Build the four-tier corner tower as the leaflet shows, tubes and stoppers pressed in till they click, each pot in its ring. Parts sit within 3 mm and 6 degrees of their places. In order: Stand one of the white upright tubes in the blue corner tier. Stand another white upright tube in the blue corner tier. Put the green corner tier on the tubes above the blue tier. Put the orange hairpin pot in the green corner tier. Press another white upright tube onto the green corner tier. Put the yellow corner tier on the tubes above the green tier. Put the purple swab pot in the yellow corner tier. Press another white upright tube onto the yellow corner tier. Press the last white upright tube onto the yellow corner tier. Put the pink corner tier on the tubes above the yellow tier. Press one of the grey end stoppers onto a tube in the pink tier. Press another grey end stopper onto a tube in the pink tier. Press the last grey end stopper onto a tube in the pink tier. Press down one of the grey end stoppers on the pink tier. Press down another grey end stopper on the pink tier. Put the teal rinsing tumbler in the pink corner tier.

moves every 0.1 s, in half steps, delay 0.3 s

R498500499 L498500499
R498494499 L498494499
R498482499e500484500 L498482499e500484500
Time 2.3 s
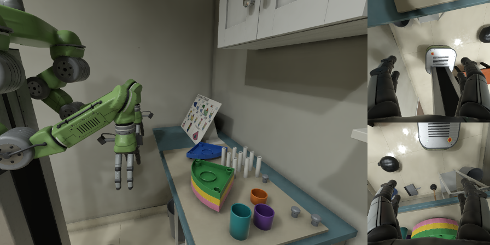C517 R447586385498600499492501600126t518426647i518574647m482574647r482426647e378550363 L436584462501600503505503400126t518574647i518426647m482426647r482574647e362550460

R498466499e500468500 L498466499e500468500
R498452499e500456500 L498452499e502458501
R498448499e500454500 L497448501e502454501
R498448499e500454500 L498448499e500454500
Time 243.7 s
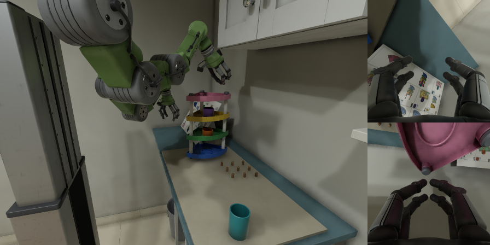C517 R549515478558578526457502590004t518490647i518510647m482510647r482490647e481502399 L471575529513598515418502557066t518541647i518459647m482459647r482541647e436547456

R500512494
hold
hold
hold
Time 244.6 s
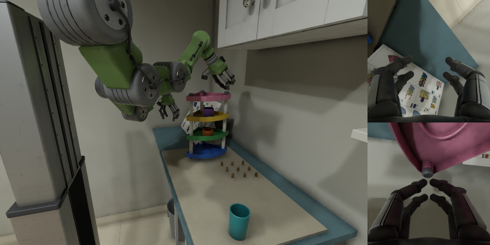C517 R552520478560576527457502590003t518490647i518509647m482509647r482491647e482505398 L471575529513598515418502557066t518541647i518459647m482459647r482541647e436547456

Rt500527483i500462474m500463474r500537473
R498500495t500533476i500455463m500456463r500545462
Rt500532477i500456463
R500500496
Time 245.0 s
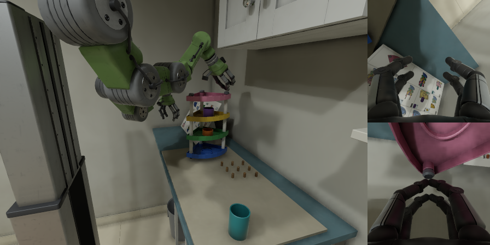C517 R552521478560576527457502590000t518495646i518505646m482505646r482495646e482506398 L471575529513598515418502557066t518541647i518459647m482459647r482541647e436547456

R497500497
hold
R497500497
hold
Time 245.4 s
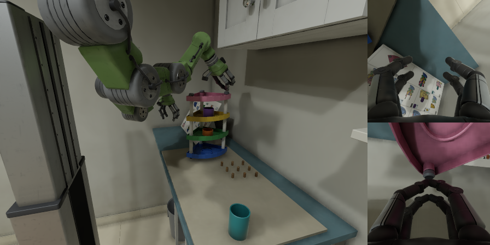C517 R552521478560576527457502590000t518496646i518505646m482505646r482496646e482506397 L471575529513598515418502557066t518541647i518459647m482459647r482541647e436547456

R500502496
hold
R499502497
Rt500530480i500458467m500459468r500541467
R499504497t500525485i500464475m500465476r500535475
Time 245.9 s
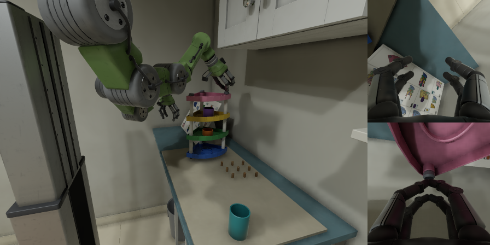C517 R552521478560576527457502590000t518496646i518505646m482505646r482496646e482507397 L471575529513598515418502557066t518541647i518459647m482459647r482541647e436547456

R499498497t500529480i500459468m500460468r500540467
R499496497
Rr500541468
hold
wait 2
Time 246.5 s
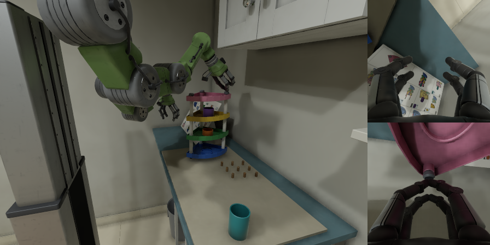C517 R552521478560576527457502590000t518496646i518505646m482505646r482496646e482507397 L471575529513598515418502557066t518541647i518459647m482459647r482541647e436547456

R498494495t500532477i500456463m500456464r500544463
R498490495500498500500
R491482496499498502500
R480474501496496505500t500531478i500457464m500457465r500543464
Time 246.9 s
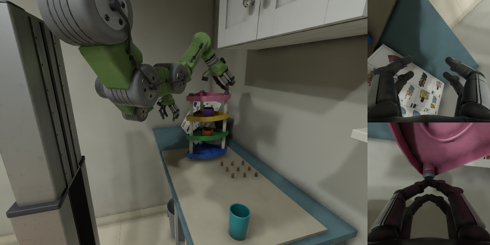C517 R552521478560576527457502590000t518496646i518505646m482505646r482496646e482506397 L471575529513598515418502557066t518541647i518459647m482459647r482541647e436547456

R459470508491494512500t500524485i500465475m500466476r500534475
R437474515489492517500t500508495i500486492m500486492r500513492
R422476526488490521500t500496500i500503500m500503500r500496500
R418482535485488524500t500495501i500505501m500505501r500495501
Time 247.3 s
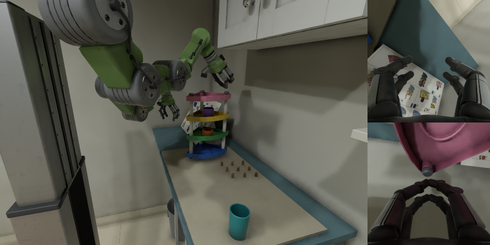C517 R548517479556579526455503589000t518496646i518505646m482505646r482496646e481502399 L471575529513598515418502557066t518541647i518459647m482459647r482541647e436547456

R427492547484486526500t500496501r500496501
R440502552486486527500
R453512546489488524500r500499500
R463518535494492517500
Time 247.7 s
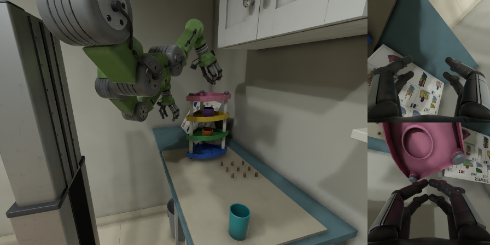C517 R534514485543588522448504585001t518491646i518508646m482508646r482492647e479493404 L471575529513598515418502557066t518541647i518459647m482459647r482541647e436547456

R475524521498496510500
R486524508
R494520500
R497512497
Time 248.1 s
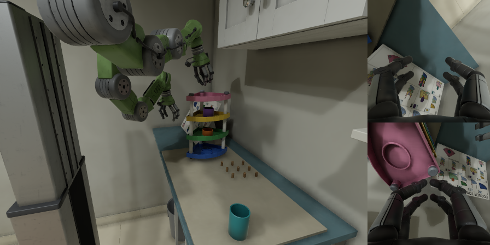C517 R525518495528594517442503581004t518490647i518510647m482510647r482490647e479479412 L471575529513598515418502557066t518541647i518459647m482459647r482541647e436547455

R498504495
hold
hold
Rt500503500i500497500m500497500r500503500
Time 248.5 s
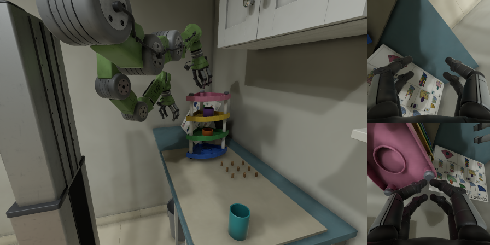C517 R524521496527595518442501581004t518490647i518510647m482510647r482490647e479481413 L471575528513598515418502557066t518541647i518459647m482459647r482541647e436547455

R499504497t500505500i500494500m500495500r500505500
R499508497t500505500m500495500r500505500
R499506497t500508496i500487494m500488494r500512494
R499502497t500521488i500471481m500471482r500529482
Rt500531479i500458466m500458467r500542467
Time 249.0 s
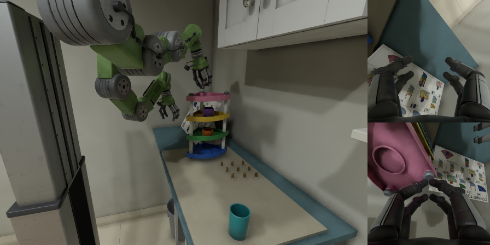C517 R524522496527595518442501581000t518493647i518508647m482508647r482492647e479482413 L471575529513598515418502557066t518541647i518459647m482459647r482541647e436547455

R500502496t500533476i500456462m500456463r500544463
R498502495t500530479i500458466m500459467r500542467
R497504497t500527482i500461471m500462472r500538472
R497506497i500460470m500461471r500539471
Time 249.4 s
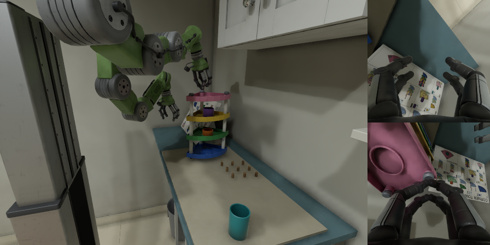C517 R524523496527595518442501581000t518496646i518505646m482504646r482495646e479482413 L471575529513598515418502557066t518541647i518459647m482459647r482541647e436547455

R498498495t500530479i500457466m500458466r500542466
R498496495t500532477i500456463m500457463r500544463
hold
hold
Rr500543464
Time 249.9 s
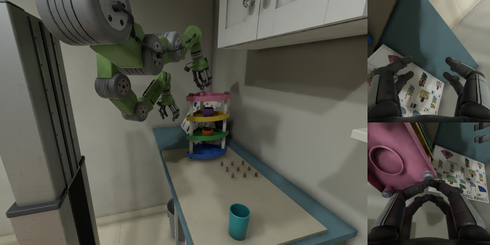C517 R524523496527595518442501581000t518496646i518505646m482504646r482495646e479482413 L471575528513598515418502557066t518541647i518459647m482459647r482541647e436547455

hold
R498496495m500457464
R498494495
R498492495
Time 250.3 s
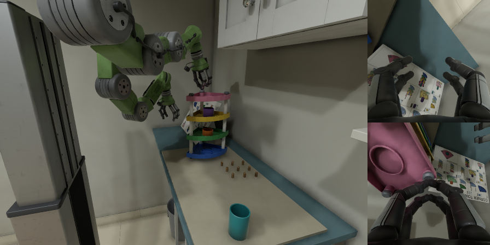C517 R524523496527595518442501581000t518496646i518505646m482504646r482496646e479482413 L471575529513598515418502557066t518541647i518459647m482459647r482541647e436547455

R497482490499502502500
R494472483498506506500t500531478i500456464m500457465r500543465
R485464460496514509500t500522486i500466477m500467478r500533478
R476462438496520511500t500506496i500488493m500489494r500511494
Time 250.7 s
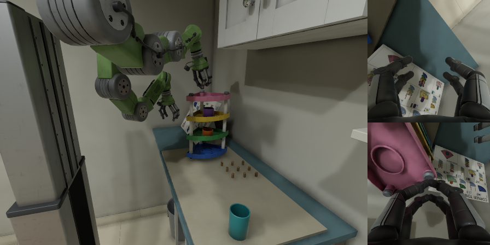C517 R524521496527595518442501581000t518496646i518505646m482504646r482496646e479481413 L471575529513598515418502557066t518541647i518459647m482459647r482541647e436547455

R466472419495524513500t500495500i500504500m500504500r500496500
R461486411492526514500t500495501i500505501m500505501r500495501
R459504410490526515500i500504501
R462516419491526514500
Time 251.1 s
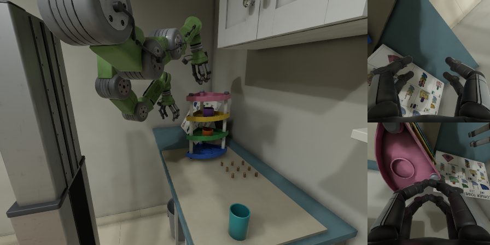C517 R519515485521597513452499588000t518494646i518506646m482506646r482494646e478481408 L471575529513598515418502557066t518541647i518459647m482459647r482541647e436547455

R468526432491522512500i500501500m500501500r500499500
R473530447492518510500
R481530465
R488526481
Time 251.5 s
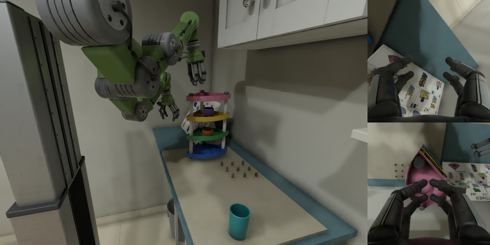C517 R512516470515599507467499594003t518490647i518509647m482509647r482490647e476485401 L471575528513598515418502557066t518541647i518459647m482459647r482541647e436547456

R495518492
R497510497
hold
hold
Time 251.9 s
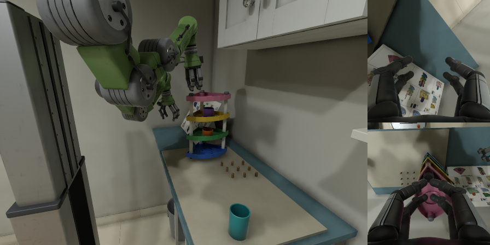C517 R509523465512599503472500596003t518490647i518510647m482510647r482490647e474490396 L471575529513598515418502557066t518541647i518459647m482459647r482541647e437547456

hold
Rt500504500i500497500m500497500r500503500
R499502497t500505500i500495500m500495500r500505500
R499504497t500505500i500495500m500495500r500505500
Rt500505498i500493497m500493497r500507497
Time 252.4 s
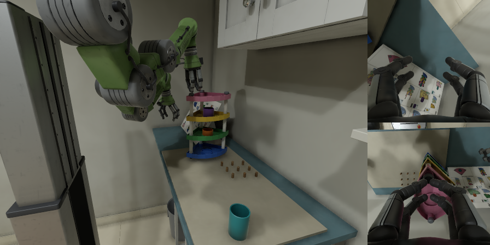C517 R509523465512599503472501596003t518490647i518510647m482510647r482490647e474490396 L471575529513598515418502557066t518541647i518459647m482459647r482541647e436547456

R499500497t500517491i500476487m500477487r500523487
R500502496t500528482i500462472m500462473r500538473
Rt500533476i500455462m500456463r500544463
hold
R497502497t500529479i500459467m500460468r500540468
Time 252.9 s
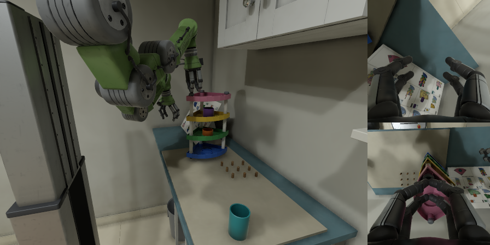C517 R509524465512599503472501596000t518495646i518506646m482505646r482495646e474491396 L471575529513598515418502557066t518541647i518459647m482459647r482541647e436547456

R499502497t500530479i500457466m500459467r500541467
R499504497t500531477i500456463m500457464r500543464
R497496497
hold
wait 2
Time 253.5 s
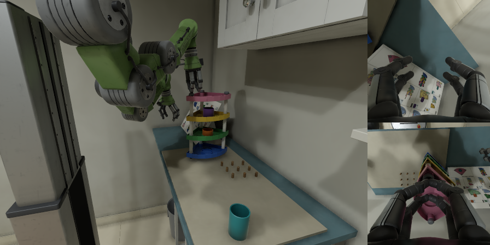C517 R509524465512599503472500596000t518497646i518505646m482504646r482495646e474491396 L471575529513598515418502557066t518541647i518459647m482459647r482541647e436547456

hold
hold
R500494496
R500490496
R501482498501498496500
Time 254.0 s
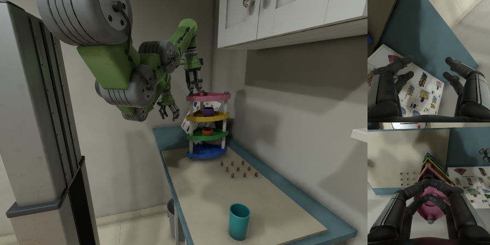C517 R509524465512599503472501596000t518497645i518506646m482504646r482495646e474491396 L471575529513598515418502557066t518541647i518459647m482459647r482541647e436547456

R506474500504498491500t500531478i500456464m500458465r500543465
R524462505506496483500t500523485i500465475m500466476r500534476
R545454511511492476500t500507495i500485492m500487492r500513492
R566458512513490471500t500495501i500502500m500503500r500497500
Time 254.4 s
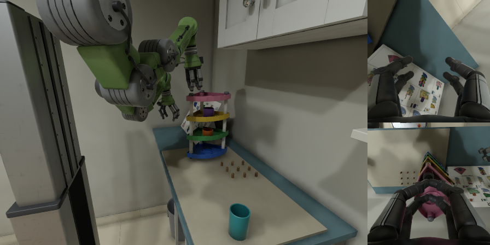C517 R510521465515599504471501596000t518497646i518506646m482504646r482495646e474489396 L471575529513598515418502557066t518541647i518459647m482459647r482541647e436547456

R579468513514490469500t500494501i500505501m500505501r500495501
R585482517513490466500
R587494524513490466500i500503500
R589506525513490466500i500501500
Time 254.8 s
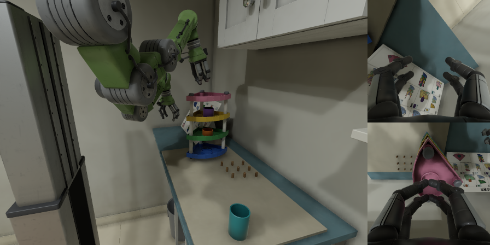C517 R521513468530595512466499594000t518493646i518506646m482507646r482493646e475489397 L471575529513598515418502557066t518541647i518459647m482459647r482541647e436547456

R587514524513492466500e518540498
R576520520511492470500
R558524516509494476500
R537526510506496485500
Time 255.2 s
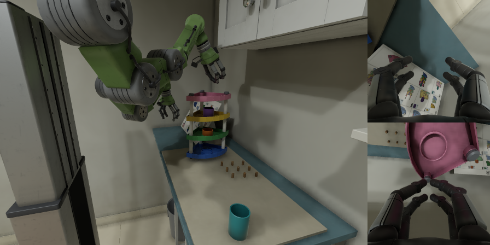C517 R543512474551583522459501591004t518490647i518510647m482509647r482490647e480498398 L471575529513598515418502557066t518541647i518459647m482459647r482541647e436547456

R518526504
R504520501
R498512499
hold
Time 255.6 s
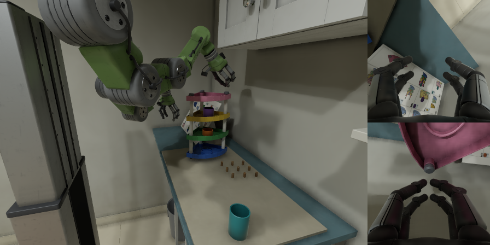C517 R552517477559576527457502590004t518490647i518510647m482509647r482490647e482503397 L471575529513598515418502557066t518541647i518459647m482459647r482541647e436547456

hold
hold
R498502495t500505500i500495500m500495500r500505500
R497506497
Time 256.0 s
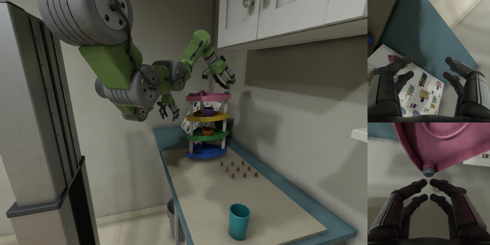C517 R552519478560576527457502590004t518490647i518510647m482509647r482490647e481504397 L471575529513598515418502557066t518541647i518459647m482459647r482541647e436547456

R499508497t500505500i500495500m500495500r500505500
R498506499t500507497i500490496m500490496r500510496
R499504497t500518490i500474485m500474485r500526485
Rt500527483i500463473m500463473r500538473
R497500497t500533476i500455462m500455461r500545461
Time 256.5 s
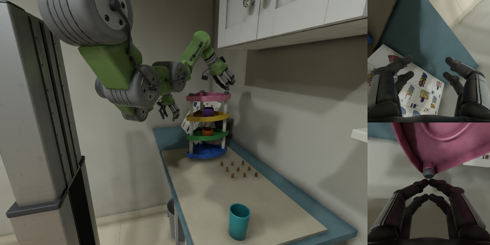C517 R552520478560576527457502590000t518493647i518507647m482507647r482493647e481505397 L471575529513598515418502557066t518541647i518459647m482459647r482541647e436547456

R499500497m500456462r500544462
R499502497
Rt500531477
R499502497
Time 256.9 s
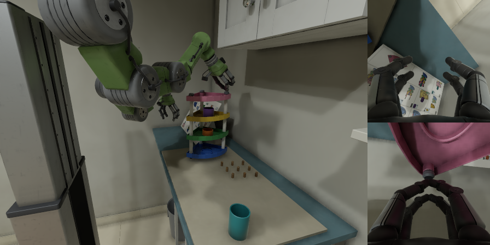C517 R552521478560576527457502590000t518496646i518505646m482505646r482495646e481506397 L471575529513598515418502557066t518541647i518459647m482459647r482541647e436547456

hold
R499504497
R499498497
R499496497
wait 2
